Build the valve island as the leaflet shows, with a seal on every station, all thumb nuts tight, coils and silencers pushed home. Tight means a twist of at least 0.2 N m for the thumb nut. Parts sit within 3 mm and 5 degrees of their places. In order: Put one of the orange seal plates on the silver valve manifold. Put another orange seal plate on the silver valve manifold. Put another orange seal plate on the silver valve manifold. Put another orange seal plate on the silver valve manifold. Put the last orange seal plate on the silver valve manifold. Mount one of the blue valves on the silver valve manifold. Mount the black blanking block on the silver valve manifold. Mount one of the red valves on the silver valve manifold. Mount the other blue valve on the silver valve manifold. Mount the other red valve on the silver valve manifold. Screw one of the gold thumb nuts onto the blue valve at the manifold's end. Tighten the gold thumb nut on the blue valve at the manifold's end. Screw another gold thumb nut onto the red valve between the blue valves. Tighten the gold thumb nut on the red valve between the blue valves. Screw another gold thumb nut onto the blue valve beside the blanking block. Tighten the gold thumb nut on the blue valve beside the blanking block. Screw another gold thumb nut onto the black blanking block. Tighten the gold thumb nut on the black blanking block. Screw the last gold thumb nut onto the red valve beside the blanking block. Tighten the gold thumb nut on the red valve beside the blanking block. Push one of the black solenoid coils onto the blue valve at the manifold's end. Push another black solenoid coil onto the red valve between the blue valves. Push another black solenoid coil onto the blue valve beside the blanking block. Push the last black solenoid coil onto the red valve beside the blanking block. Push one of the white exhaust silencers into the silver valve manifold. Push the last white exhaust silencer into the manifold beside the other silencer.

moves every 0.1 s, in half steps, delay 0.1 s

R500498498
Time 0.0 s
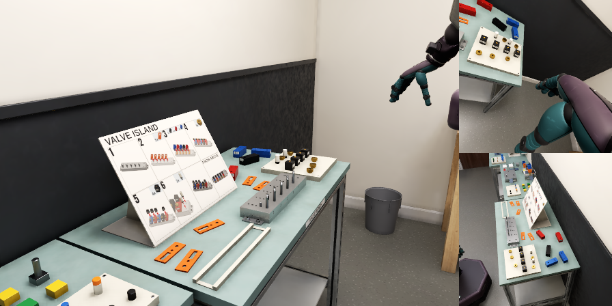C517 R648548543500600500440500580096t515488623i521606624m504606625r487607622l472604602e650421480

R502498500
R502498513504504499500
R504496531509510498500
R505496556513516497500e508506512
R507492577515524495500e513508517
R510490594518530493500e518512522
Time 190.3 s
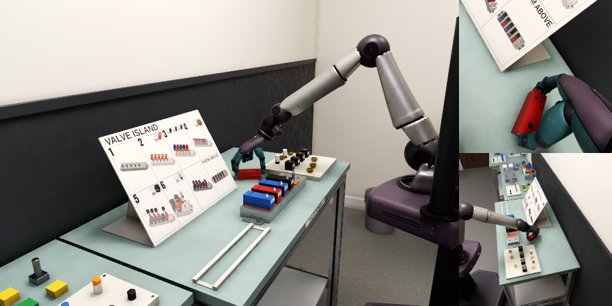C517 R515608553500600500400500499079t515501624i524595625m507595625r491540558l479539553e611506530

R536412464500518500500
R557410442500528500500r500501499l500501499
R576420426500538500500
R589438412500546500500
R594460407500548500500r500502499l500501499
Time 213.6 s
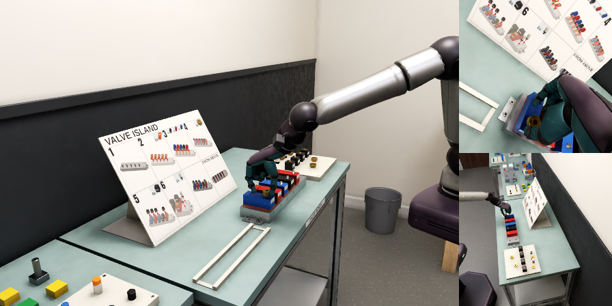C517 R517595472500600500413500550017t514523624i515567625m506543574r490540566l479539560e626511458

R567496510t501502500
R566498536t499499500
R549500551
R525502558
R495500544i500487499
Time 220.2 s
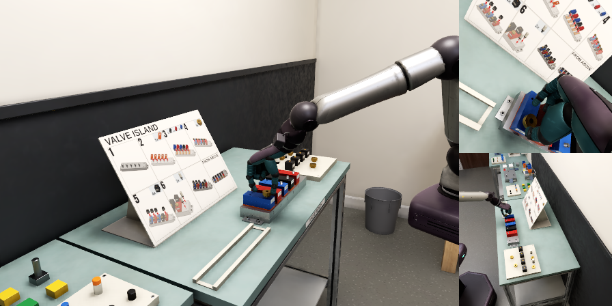C517 R518595475500600500413500550024t510516625i515568626m506543574r490540566l479539560e626511459

R560498498t502504500
R569496524t499500500
R562498545
R538500555
R510502553i499489499
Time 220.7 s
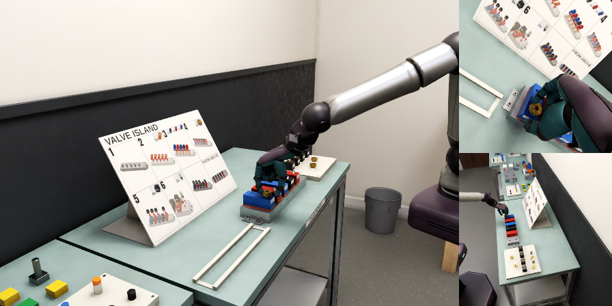C517 R525595473499600500413499549019t515526625i516578627m506543574r490540566l479539560e633507459

R472500527i500490498
R444500503i500497499
R437500477i500501500
R444498456
R468498449
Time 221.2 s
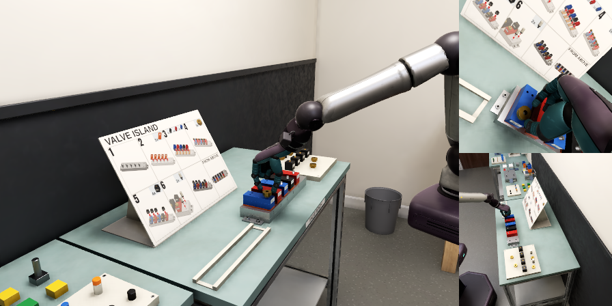C517 R520595478500600500413500550019t510521625i515567625m506543574r490540566l479539560e627510461

R496498448t509508499
R529500469t509513499
R560498498t503504499
R569496522t499500500
R562498545
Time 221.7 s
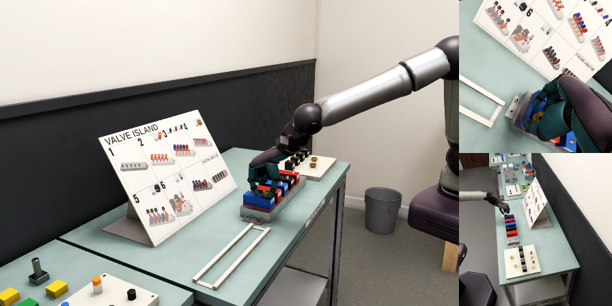C517 R521595471500600500413500550013t517527624i515568626m506543574r490540566l479539560e629509458

R538500555i500497499
R510504553i499489498
R474502529i500490498
R444500505i500497500
R437500477i500500501e447536479
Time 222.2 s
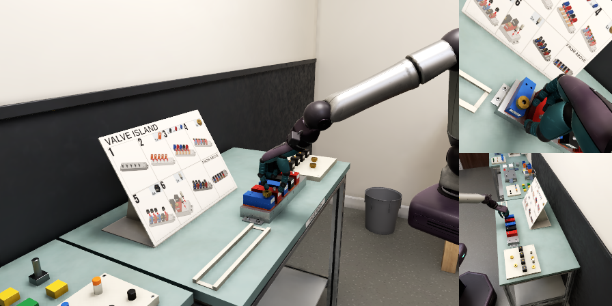C517 R526595479499600500413500550014t515526624i515567625m506543574r490540566l479539560e632506462

R444498456i500501501
R468498447i500501500
R497500446t509508500
R531502469t509512500
R560498498t503504500
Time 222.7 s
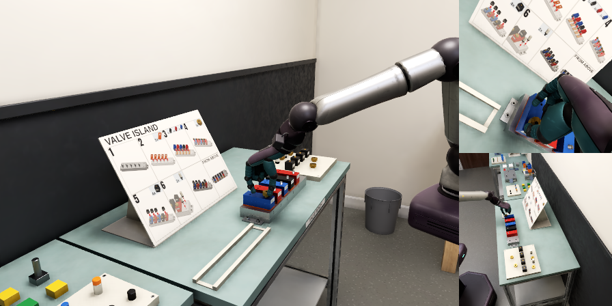C517 R518595471500600500413500550016t515525625i515568625m506543574r490540566l479539560e627511457

R569496524t499500500
R560498545
R538502555
R508508551i499495500
R473508531i500495500
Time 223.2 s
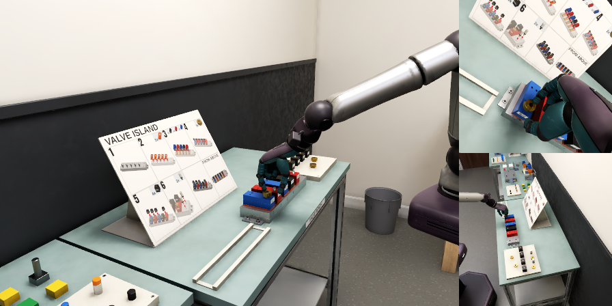C517 R527594476498600500413499550016t515526625i515571626m506543574r490540566l479539560e634506460

R444500505i500498500
R437498477i500500499
R446498456i500501500
R468498447
R496500448t509508499
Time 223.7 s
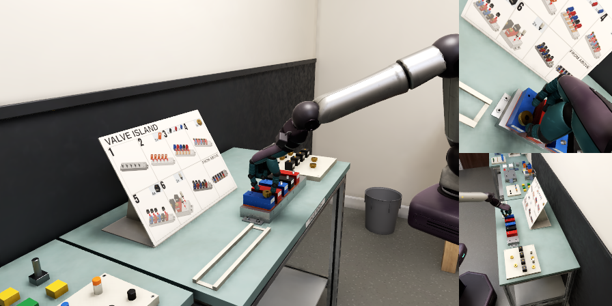C517 R519595476500600500413500550024t507517625i515568625m506543574r490540566l479539560e626511459

R529502469t509511499
R560498498t503504500
R569496524t499500500
R563498543
R536502554
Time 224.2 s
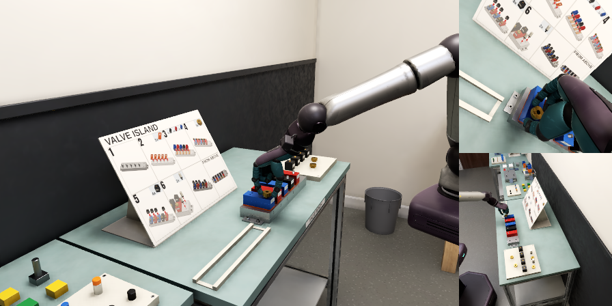C517 R523595472499600500413499550015t517527624i516570626m506543574r490540566l479539560e631508458

R510506553i499494499
R473508531i499495499
R444500505
R437498477i499500500
R444498456i500501500
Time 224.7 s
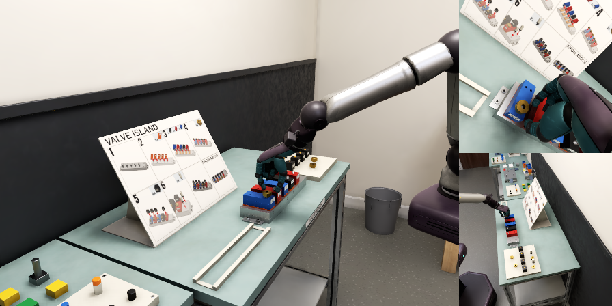C517 R524595479500600500413500550014t515526624i515567625m506543574r490540566l479539560e630507462

R468498447
R496502448t507508500
R533506468t508507500
R560500496t504503500
R569496524t501500500
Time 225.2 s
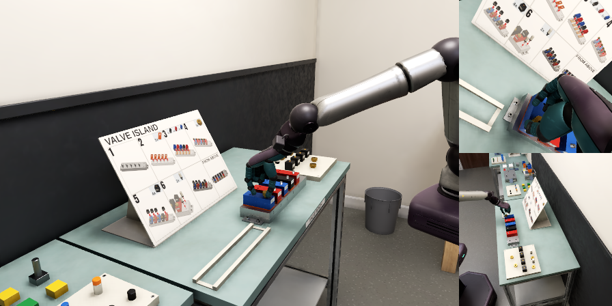C517 R518596471500600500413500550014t515526624i515568625m506543574r490540566l479539560e627511458

R560498545t499499500
R538502555
R508506551t499499500i500495500
R473506531i500495500
R444500505i500498500
